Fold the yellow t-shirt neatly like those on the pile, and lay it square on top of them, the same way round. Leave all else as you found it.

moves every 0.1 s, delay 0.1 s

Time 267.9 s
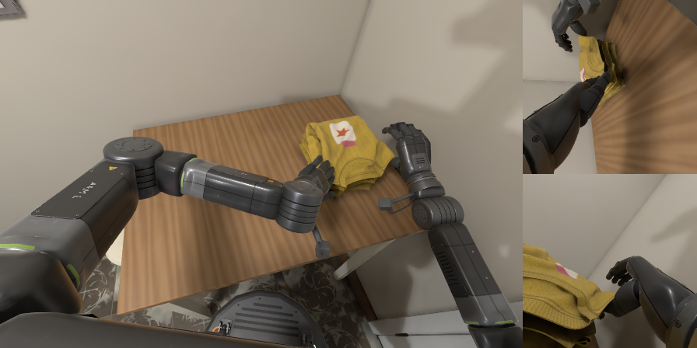C555 R586619362494550586491413549043t515518624i521576625m504576625r488576621l472578609e600620232 L524631331469582547415498448029t555396574i526358599m505346602r482355597l460378585e442586316

hold
hold
L499499499500500501500
R499498500500500499500 Li502500501
R499498500501499498500t500499500i500501500m500501500r500501500l500501500
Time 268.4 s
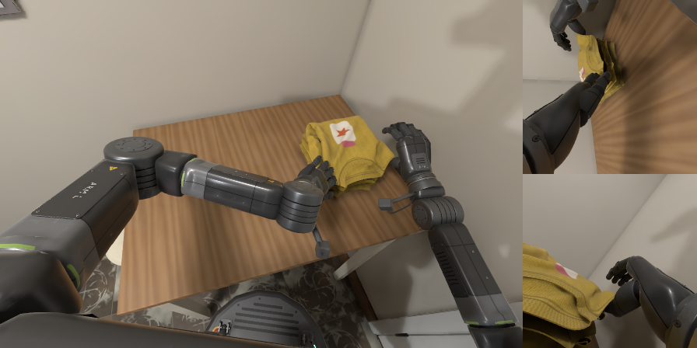C555 R586619362494550586491414549043t515518624i521576625m504576625r488576621l472578609e600620232 L523631331467582547415497447030t555396574i527357595m505346602r482355597l460378585e442586316

R500498500501499497500 Li502501503
R501498500501499496500t500498500i500501500m500501500r500502500l500502500 Li502502503
R500498500501499496500i500501500r500501500 Li501502503
R501498500502499496500i500501500m500501500r500501500
R502499501502499495500
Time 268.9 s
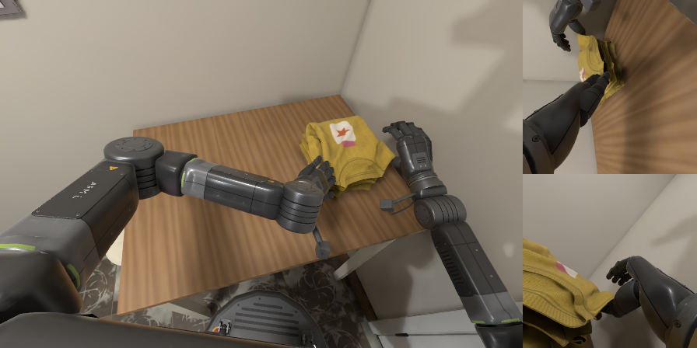C555 R586618362495549587484413547046t515516624i521577625m504577625r487578621l472580609e603619232 L524631331468582547415497447030t555396574i527357597m505346602r482355597l460378585e442586316

R503499501502498495500t500498500i500502500m500502500r500502500l500502500
R503499501501498496500
R504499502501499497500i500502500m500502500r500502500
R504499502t501498500i500502500m500502500r500502500l501502500
R504500502i500502500
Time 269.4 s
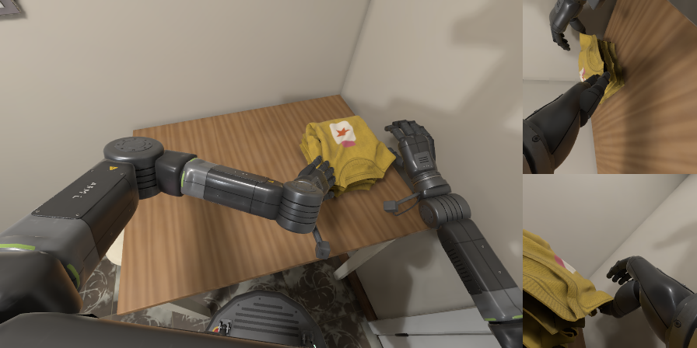C555 R589618363497546589477413544050t514514624i521579625m504580625r487580621l472582609e607615234 L524631331468582547415497448030t555396574i527357597m505346602r482355597l460378585e442586316

R504500502l500501500
R504500502t500498500i500502500m500502500r500502500l500502500
R503501502t500498500
R500503502t500498500i500502500m500502500r500502500
R499504501t500498500i500502500m500502500r500502500l500501500
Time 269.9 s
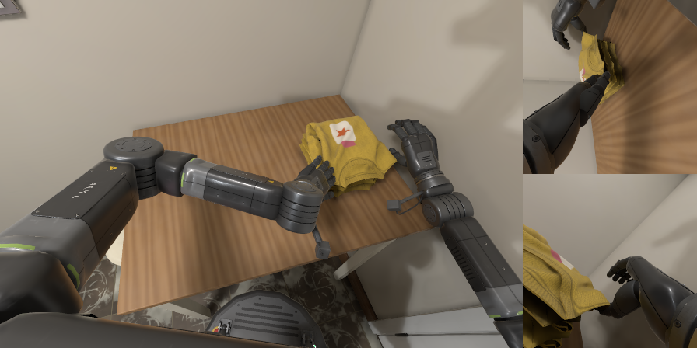C555 R591619365497546589477413544055t515512624i521582625m504582625r487583621l472586609e609614235 L524631331468582547415497448030t555396574i527357597m505346602r482355597l460378585e442586316

R498504501
R497503500
R496501499
R496499499
R495498499
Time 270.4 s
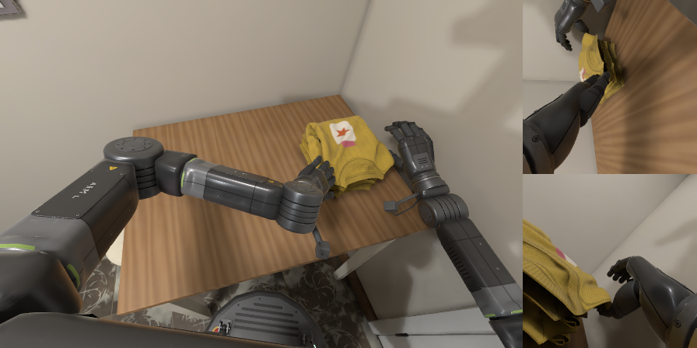C555 R590621365497546589477413544058t515510624i521584625m503584625r487584621l472586609e608614235 L524631331468582547415497448030t555396574i527357597m505346602r482355597l460378585e442586316

R494499499
R494499498
R494498498
R494498499
R495499499
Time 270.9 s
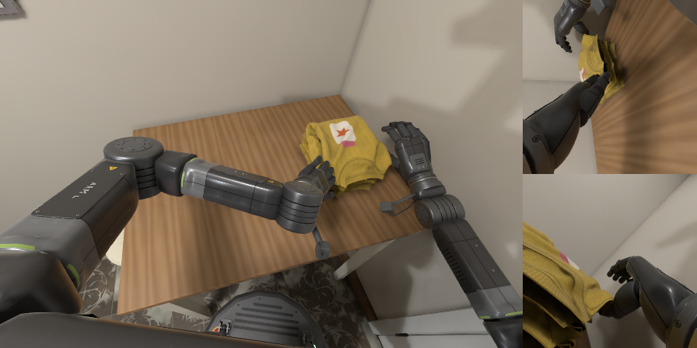C555 R587620364497546589477413544058t515510624i521584625m503584625r487584621l472586609e606616235 L524631331468582547415497448030t555396574i527357597m505346602r482355597l460378585e442586316

R495499498
R495499498
R496499499
R497499500
hold
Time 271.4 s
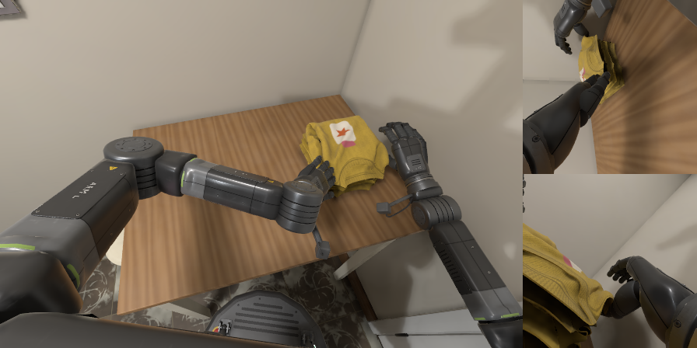C555 R586620364497546589477413544058t515510624i521584625m503584625r487584621l472586609e605617234 L524631331468582547415497448030t555396574i527357597m505346602r482355597l460378585e442586316

hold
hold
R505499500t500499500
R510499501
R510499501
R508498498
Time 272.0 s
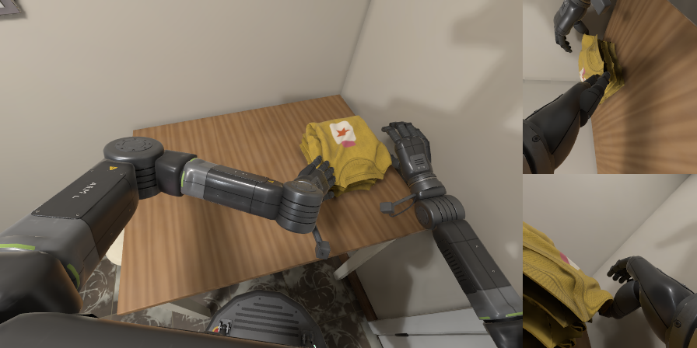C555 R588620364497546589477413544059t515509624i521584625m503584625r487584621l472586609e606616234 L524631331468582547415497448030t555396574i527357597m505346602r482355597l460378585e442586316

R507497492
R506495486
R505494483 L499495500499500500500
R505494483499501501500 L499489500498500500500
R504495485498501502500 L499486501497499499500
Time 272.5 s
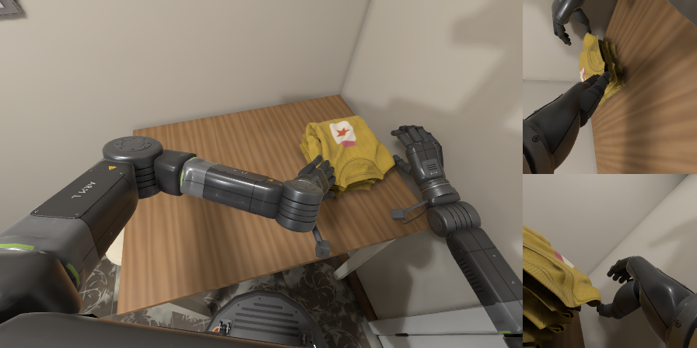C555 R592619358497546588477413545059t515509624i521584625m503584625r487584621l472586609e609613229 L524630331468583547415497448029t555396574i528357598m505346602r482355597l460378585e442586316

R502496486496501503500 L498486502497499499500i499499499
R501496487495502504500 L497488503496500498500
R501496487495502504500 L497489504495500496500
R500497488496501504500 L496491507495500496500
R500497489496501504500 L494492510495500496500
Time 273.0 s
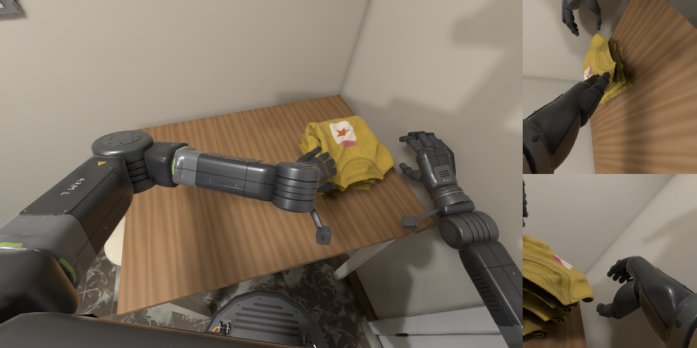C555 R594617350496553585484416552059t515509624i521584625m503584625r487584621l472586609e609613221 L523624332472587540415497447030t555396574i527357597m505346602r482355597l460378585e439583317

R500497491496502504500 L492492514494500495500
R498497492496502504500 L491492516494500495500
R497498493496502503500 L490493518494500495500
R497498494496501503500 L489493519494500495500e481492499
R497498495497501503500 L489494520493501495500
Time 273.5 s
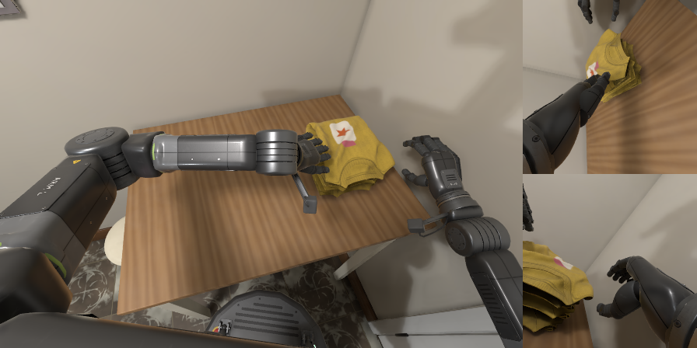C555 R593617346495559580492419559059t515509624i521584625m503584625r487584621l472586609e607614216 L519620340479593530415498448030t555396574i527357597m505346602r482355597l460378585e430581317

R497499496498501502500 L489494519493500494500
L490495516494500495500
L490494515495499496500
L490494514495499496500
L491495512495499496500
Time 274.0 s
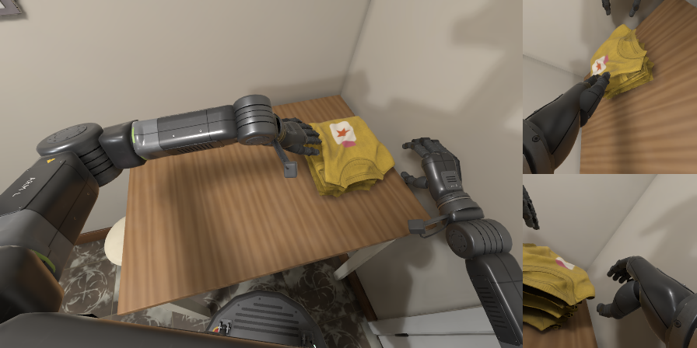C555 R593617344494561579495421561059t515509624i521584625m503584625r487584621l472586609e605615215 L514618349488597519415499448030t555396574i527357597m505346602r482355597l460378585e422578316

L491495511495498497500
L492495510495498497500
L492496509496499497500
L493497507497499498500
R499498499 L495498504498499499500
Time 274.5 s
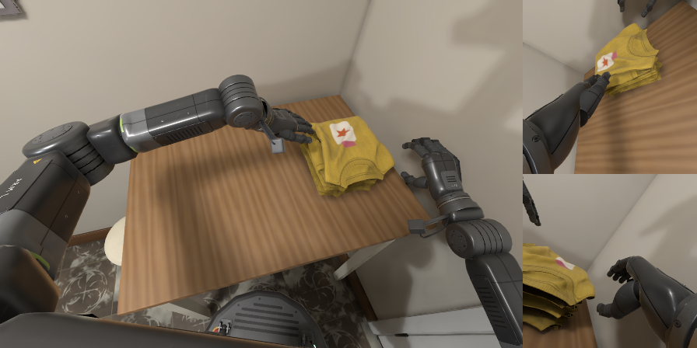C555 R593617344494561579494421561059t515509624i521584625m503584625r487584621l472586609e605615215 L510616355493599510416500446030t555396574i527357597m505346602r482355597l460378585e419577315

hold
hold
hold
L504500502501501500500
L508500505
L510501507501501501500
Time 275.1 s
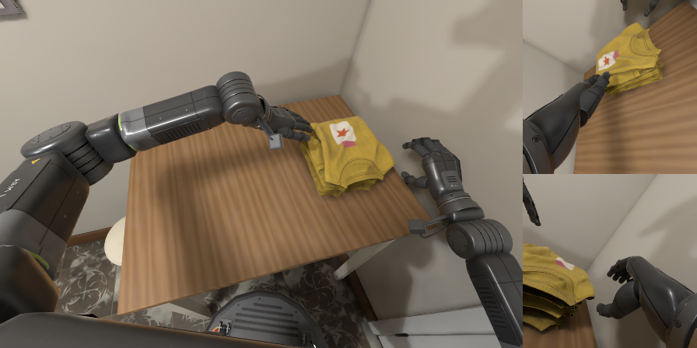C555 R593617344494561579494421561059t515509624i521584625m503584625r487584621l472586609e605615215 L511616356494599509416500446030t555396574i527357597m505346602r482355597l460378585e419577315

L512502508502501501500
L513504509502502500500
R499499500 L513505510502502500500
L512506510502502501500
L512507510502502501500
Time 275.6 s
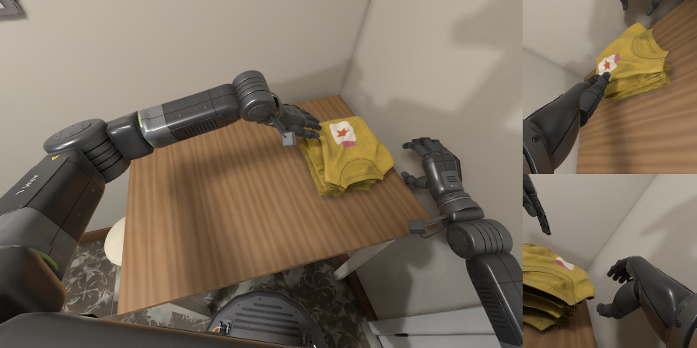C555 R593617344494561579494421561059t515509624i521584625m503584625r487584621l472586609e605615215 L517618361493599512414500448030t555396574i527357597m505346602r482355597l460378585e426577317

L511508510503501501500
L510509509503501501500
L510510508502502501500
L509511508502502500500
L506512506502501500500
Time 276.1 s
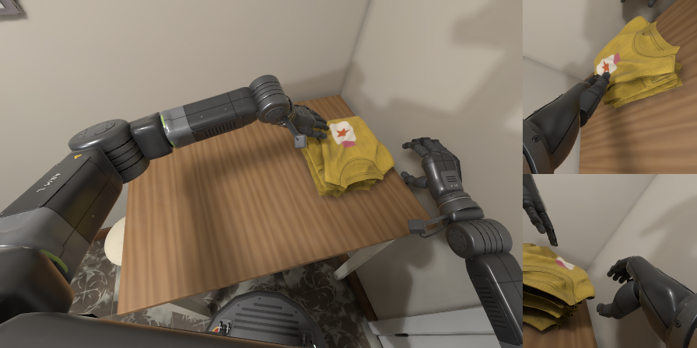C555 R593617344494561579495421561059t515509624i521584625m503584625r487584621l472586609e605615215 L523622366491598516413500451030t555396574i527357597m505346602r482355597l460378585e434579318

L503513503502500500500
L501513501e503503499
L500512500501500500500
L499506499
hold
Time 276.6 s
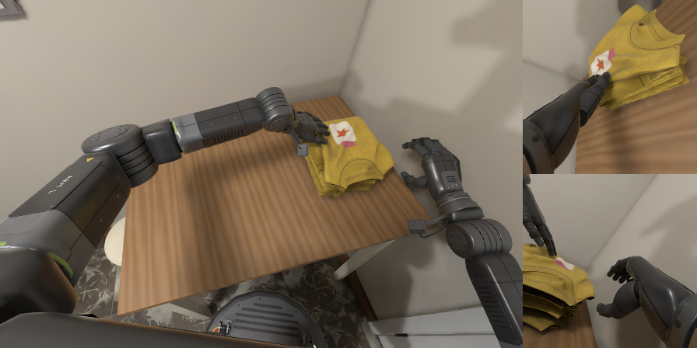C555 R593617344494561579494421561059t515509624i521584625m503584625r487584621l472586609e605615215 L526630368490598518412500452030t555396574i527357597m505346602r482355597l460378585e437581318

hold
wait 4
L499500500
hold
hold
hold
